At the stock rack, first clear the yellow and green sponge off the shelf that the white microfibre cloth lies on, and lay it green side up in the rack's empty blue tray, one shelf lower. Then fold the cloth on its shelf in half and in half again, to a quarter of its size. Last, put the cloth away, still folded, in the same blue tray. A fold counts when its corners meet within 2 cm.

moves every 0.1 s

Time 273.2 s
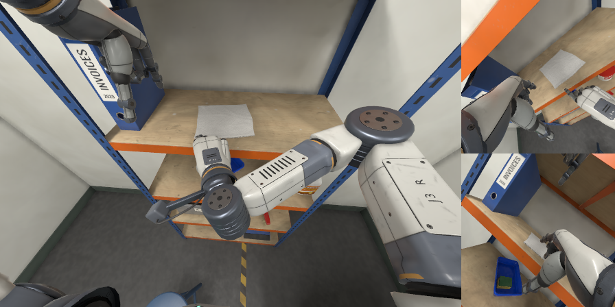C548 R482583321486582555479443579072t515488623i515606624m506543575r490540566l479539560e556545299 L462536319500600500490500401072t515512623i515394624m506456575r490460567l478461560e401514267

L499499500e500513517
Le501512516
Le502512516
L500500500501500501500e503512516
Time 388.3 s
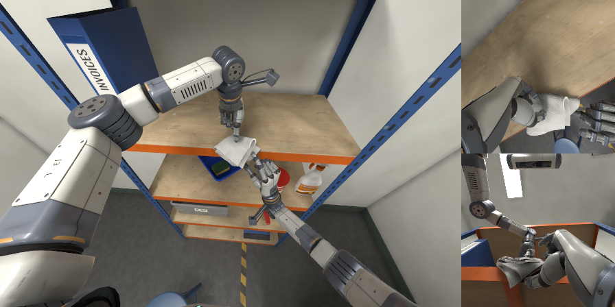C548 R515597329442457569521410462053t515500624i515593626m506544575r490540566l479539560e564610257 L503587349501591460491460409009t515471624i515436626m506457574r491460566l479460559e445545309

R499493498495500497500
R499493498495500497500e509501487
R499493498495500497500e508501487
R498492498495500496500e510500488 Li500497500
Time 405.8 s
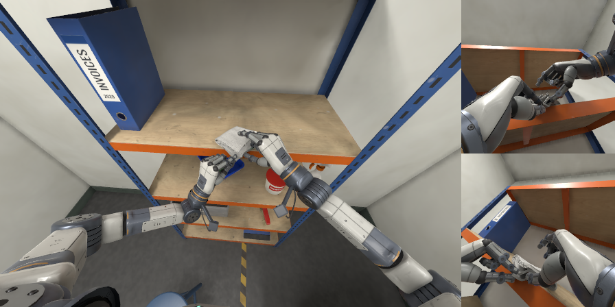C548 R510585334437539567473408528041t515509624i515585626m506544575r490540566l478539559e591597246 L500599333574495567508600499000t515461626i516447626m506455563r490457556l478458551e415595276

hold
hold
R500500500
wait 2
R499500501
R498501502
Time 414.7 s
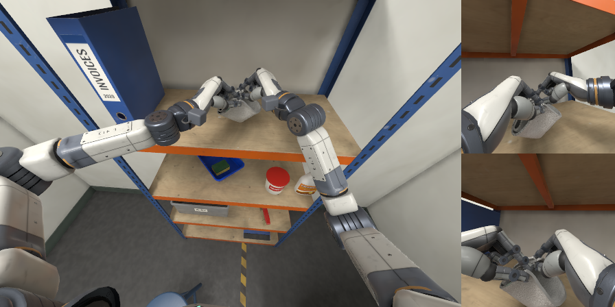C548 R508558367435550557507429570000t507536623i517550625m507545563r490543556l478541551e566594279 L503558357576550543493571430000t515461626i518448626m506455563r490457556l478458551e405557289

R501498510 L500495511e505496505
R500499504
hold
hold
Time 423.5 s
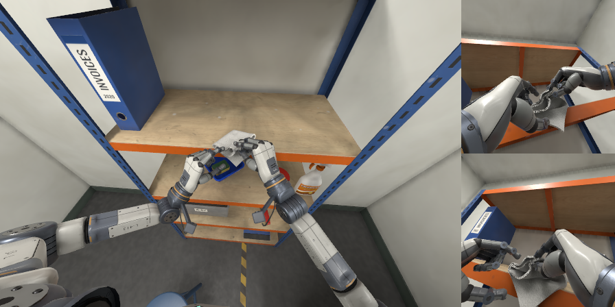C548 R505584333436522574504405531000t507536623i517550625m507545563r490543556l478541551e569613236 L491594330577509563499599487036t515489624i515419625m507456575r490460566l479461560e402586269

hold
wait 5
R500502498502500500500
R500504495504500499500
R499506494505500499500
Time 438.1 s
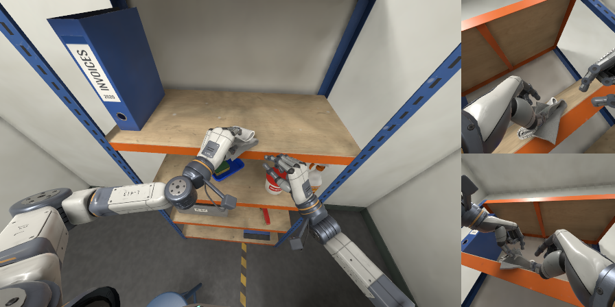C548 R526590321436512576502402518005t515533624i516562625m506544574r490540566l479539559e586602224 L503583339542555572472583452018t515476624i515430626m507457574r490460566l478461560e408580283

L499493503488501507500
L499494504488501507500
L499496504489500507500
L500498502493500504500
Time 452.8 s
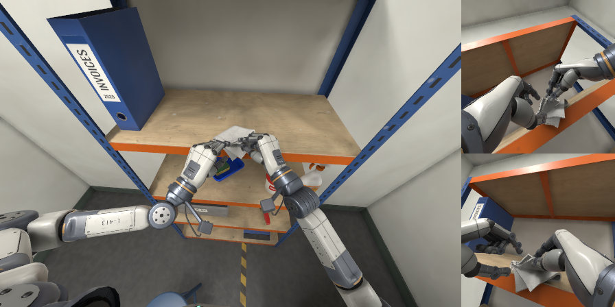C548 R508583335436535568505413550000t515539626i516554626m506545563r489543556l478542551e569613238 L495586329554538575478593469017t515476624i515430626m507457574r490460566l478461560e398578271

L505487504489495507500
L508487505487495509500
L508491508487495509500e510490524
L509495511488495508500e514491527
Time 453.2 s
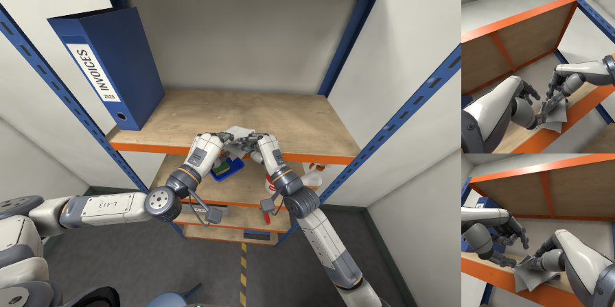C548 R508583335436535568505413550000t515539626i516554626m506545563r489543556l478542551e569613238 L497581332543555571472583452017t515476624i515430626m507457574r490460566l478461560e401575278

L509499513488494507500e518493527
L509503514489494506500
L508506514491495505500
L506508513
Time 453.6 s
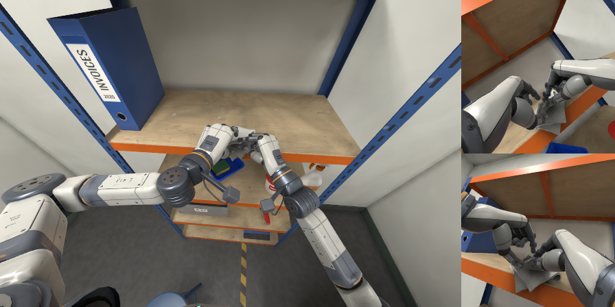C548 R508583335436535568505413550000t515539626i516554626m506545563r489543556l478542551e569613237 L500583338532569565469572438017t515476624i515430626m507457574r490460566l478461560e409573288

L504509510
L501507505499500500500
hold
hold
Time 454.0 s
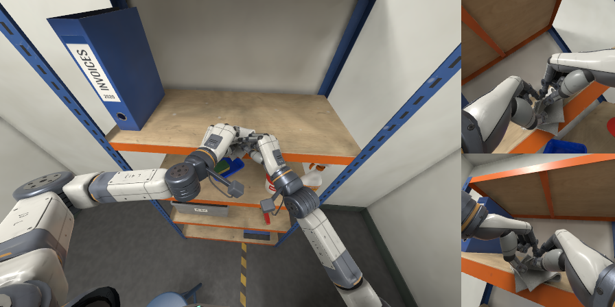C548 R508583335436535568505413550000t515539626i516554626m506545563r489543556l478542551e569613238 L501585340531571563469571436017t515476624i515430626m507457574r490460566l478461560e410574289

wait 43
L501501501t500496501i500506500
hold
L501501501t500496500i500507500
Lt500494500i501507500
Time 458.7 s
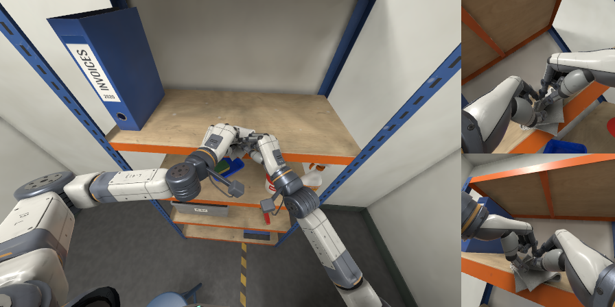C548 R508583335436535568505413550000t515539626i516554626m506545563r489543556l478542551e569613238 L501586341531571563469571436011t515472625i515436626m507457574r490460566l478461560e411574289

Li501507500
Lt500495500i501507500
Lt500495500i501507500
Lt500495500i501507500
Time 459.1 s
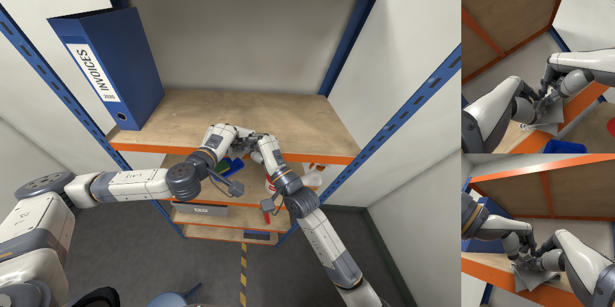C548 R508583335436535568505413550000t515539626i516554626m506545563r489543556l478542551e569613238 L502586341531571563470571436001t515466625i516443626m507457574r490460566l478461560e411574289

Lt500494500i500503499
Lt500494500i500502499
Lt500493499i500501499
Lt500491499
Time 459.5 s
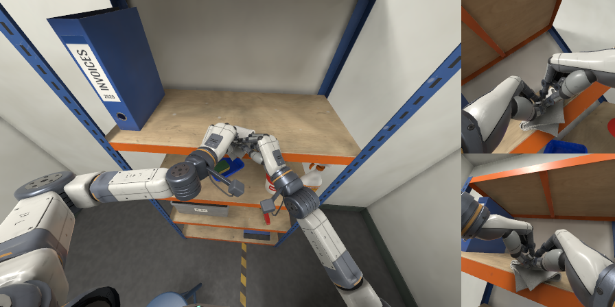C548 R508583335436536568505413550000t515539626i516553626m506545563r489543556l478542551e569613237 L501585341531571564470571436000t515463626i516444627m507457574r490460566l478461560e411574289

Lt500493498i501508498
Lt501488496i502514496m500500498r500500499l501500499
Lt502483494i504520493m500500497r500500497l501500497
Lt502481493i504521492m500500497
Lt501482493m500500497r500500497l501500497
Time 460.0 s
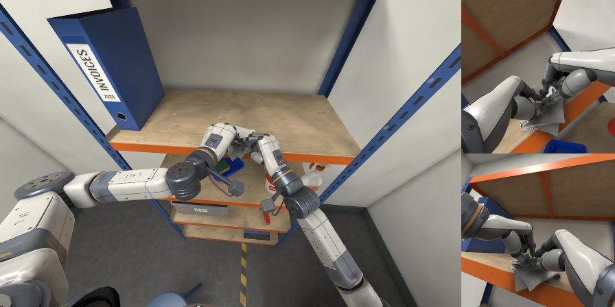C548 R508583335436535568505413550000t515539626i516553626m506545563r489543556l478542551e569613237 L501586341531571563470571436000t515461625i517444627m507457571r490460563l479461557e411574289

Lm500500497r500500497l501500498
Lm500500497l500500498
Lm500500497r500500497l500500498
Lm500500497l500500498
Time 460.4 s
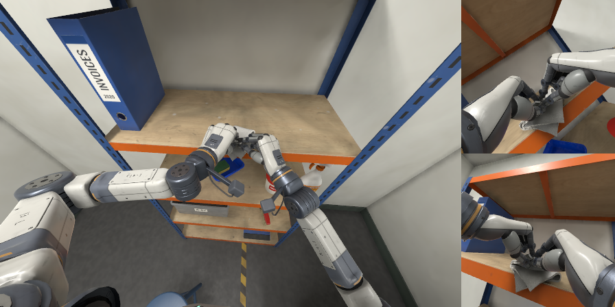C548 R508583335436535568505413550000t515539626i516553626m506545563r489543556l478542551e569613237 L501586341531571563470571436000t515461625i516444627m507457567r490460560l479461554e411574289

Lm500500497r500499497l500499498
Rt501515495i502487495m500500502r500499502l501499502 Lm500500497l500499498
Rt501502497i500499498m500500506r501498507 Lm500499498
Rt500494498i499507499m500497509r501498506l501498507 Lm500499498r500499499l500499499
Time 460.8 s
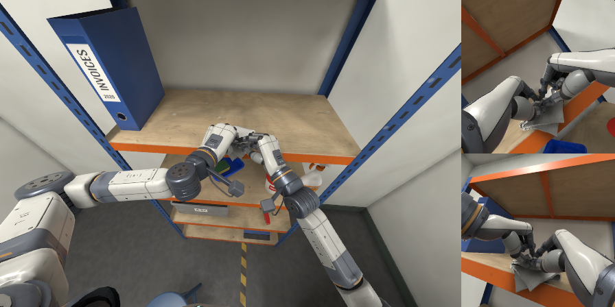C548 R508583335436535568505413550000t515537626i516554625m506544567r490541560l478541553e569613237 L502586341531571563470571436000t515461625i516445627m507456564r490459557l479460552e411574289

Rt501494498i499508499m500499508l500499504 Lm500499499l500499499
Rt501494498i499510500m500500505r500500502 L500500500m500499499r499499499
Rt500497500i499509501r500500502l500500502 Lr499499499l500499499
Ri499508502m500500501
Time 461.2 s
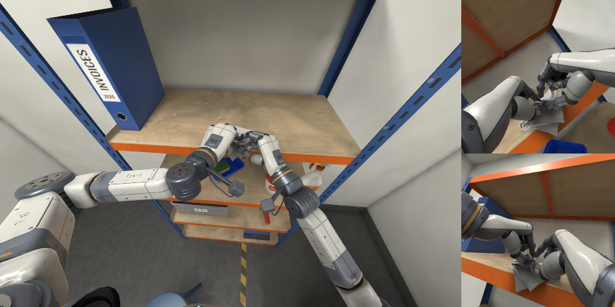C548 R508583335436535568505413550005t515531624i516560624m506544574r490540563l478540557e569613237 L501586341531571563470571436000t515461625i516445627m507455563r490458556l478458551e411574289

Rt500501501i499507502r500500502 Lr500498499
Ri499507502r500500502l500500501
hold
Ri499501500l500499501 Lt502487496i503516495
R500500500l501499501 Lt501490497i502512496
R502499498i500499500 Lm500500501r500501501l501501501
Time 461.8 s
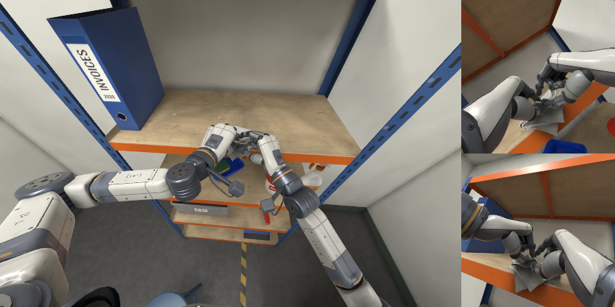C548 R508583335436535568505413550007t515532625i515565626m506544574r490540566l478539559e569613237 L502586341531571563470571436000t515462625i517445627m507455563r490457556l478458551e411574289

R504498496i500499500 Lm500501502r500501502
R507497494i500497500 Ll501501502
R509496492
R511494489i501497500 Lm500500501
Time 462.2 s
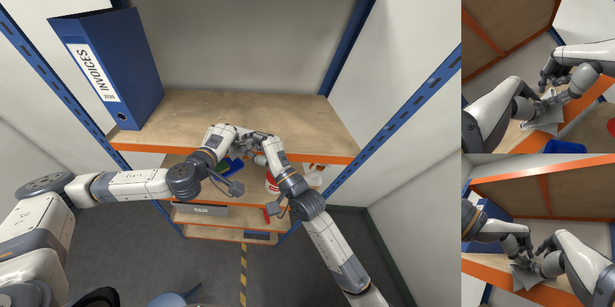C548 R511582332436535568505413550006t515532625i515563626m506544574r490540566l479539560e572612235 L502586341531571563469571436000t515461625i516444627m507456564r490458558l479459552e411574289

R512493487i500498500
R512494488
R510495489
R506496493
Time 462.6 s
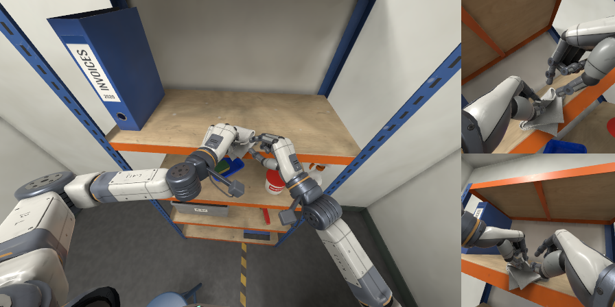C548 R515579328436536568505413550005t515532625i515561626m506544574r490540566l479539560e576609230 L502586341531571563469571436000t515461625i516444627m507456565r490458558l479459553e411574289

R502499498
hold
hold
L497496502497499495500
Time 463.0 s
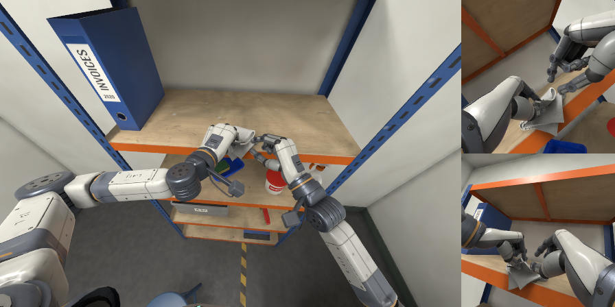C548 R516579326436535568505413550005t515532625i515561626m506544574r490540566l479539560e577609229 L502586341531571563470570436000t515461625i516444627m507456565r490458558l479459553e411574289

L494492503493497489500
L492490504490496486500
L491489505489496486500
L491489505489496486500
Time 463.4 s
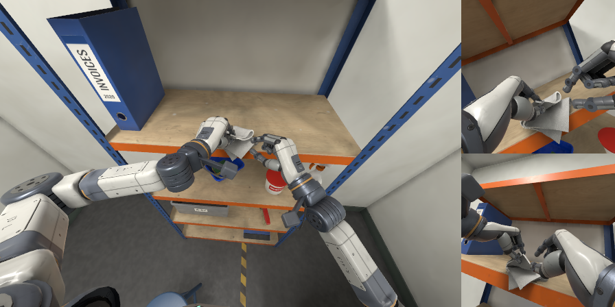C548 R516579326436535568505413550005t515532625i515561626m506544574r490540566l479539560e577609229 L499582342541572556486566426000t514461625i516444627m507456565r490458558l479459553e408573288

L492490506489496486500e493492497
L492491506489496485500
L492492507489496485500
L491494507489496486500
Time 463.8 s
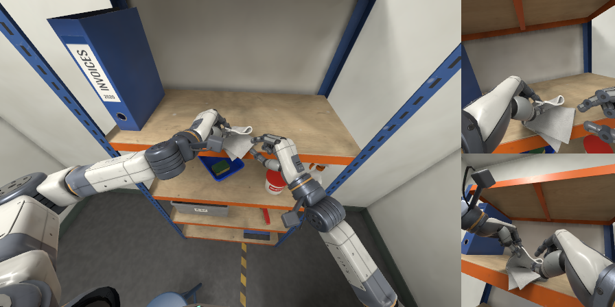C548 R516579326436535568505413550005t515532625i515561626m506544574r490540566l479539560e577609229 L495577345556570546506551414000t513461625i516445627m507456565r490458558l479459553e406571286

L491494507489496486500
L492495508489496486500
L492495508490496485500
L491496508490496485500
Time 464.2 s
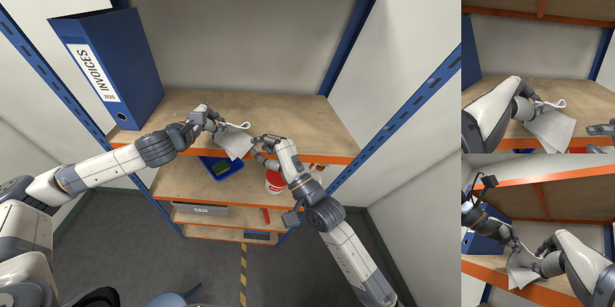C548 R516579326436535568505413550005t515532625i515561626m506544574r490540566l479539560e577609229 L492575348568563539521534408000t513461625i516445627m507456565r490458558l479459553e403570284

L491497508489496486500
L491498509489496486500
L491499509489496485500e495496496
L491499509489496485500
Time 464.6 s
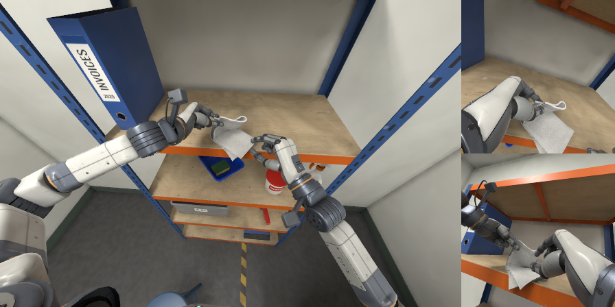C548 R516579326436535568505413550005t515532625i515561626m506544574r490540566l479539560e577609229 L489573351578553534532513406000t513461625i516445627m507456565r490458558l479459553e401569282

L491499509489496486500
L491500510489496486500
L491501509489496486500
L492501508491496487500
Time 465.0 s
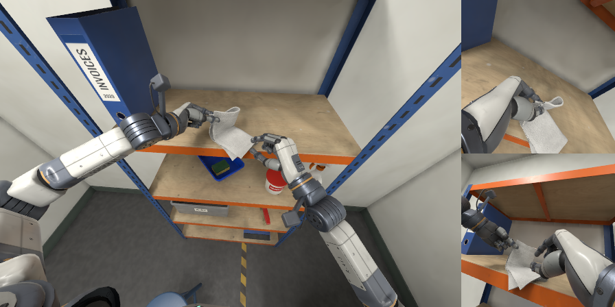C548 R516578326436535568505413550005t515532625i515561626m506544574r490540566l479539560e577609229 L485573355586540531538490408000t512461625i516445626m507456565r490458558l479459553e400569280

L493501506493497490500
L496500503496498495500
L499500501
L501500500500500500500
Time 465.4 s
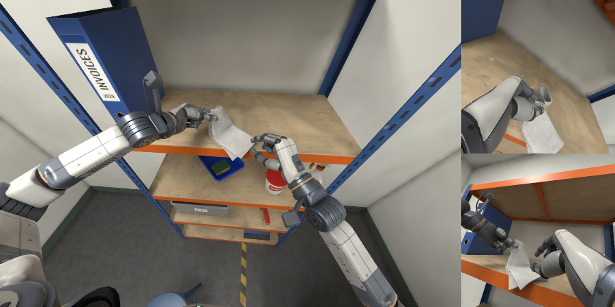C548 R516578326436535568505413550005t515532625i515561626m506544574r490540566l479539560e577609229 L484573357588536531539483410000t512462625i516445626m507456565r490458558l479459553e399569280

hold
hold
hold
hold
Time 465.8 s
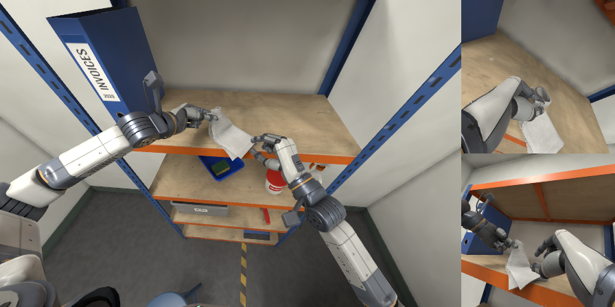C548 R516578326436535568505413550005t515532625i515561626m506544574r490540566l479539560e577609229 L484573357588536531539483409000t512462625i516445626m507456565r490458558l479459553e399569280

L500500500
hold
hold
hold
